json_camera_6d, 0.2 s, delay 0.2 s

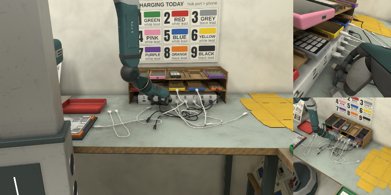R 62 37 1088, 5 70 71, 100 -1 -7, 3, tips 19 33 106, 18 59 107, 7 45 63. Base. Camera 1178, -3 -96 -29
{"arm": {"position": [0.062, 0.037, 1.088], "rotation": [0.042, -0.714, 0.699, 0.998, -0.008, -0.068], "gripper": 0.003, "thumb": [0.019, 0.033, 0.106], "index": [0.018, 0.059, 0.107], "middle": [0.007, 0.045, 0.063]}, "base": [0.000, 0.000, 0.000]}

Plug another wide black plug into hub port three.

{"arm": {"position": [0.062, 0.037, 1.090], "rotation": [0.038, -0.713, 0.701, 0.998, -0.009, -0.063], "gripper": 0.000, "thumb": [0.020, 0.054, 0.094], "index": [0.022, 0.040, 0.096], "middle": [0.007, 0.045, 0.063]}, "base": [0.000, 0.000, 0.000]}
